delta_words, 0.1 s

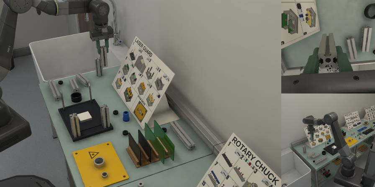R -200 821 1573, 0 100 0, -92 0 -38, 30. Base. Camera 1923, -1 57 82, 100 1 0

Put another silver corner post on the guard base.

R left 9 up 26 near 26 tipaway 0 close 10 B500500500
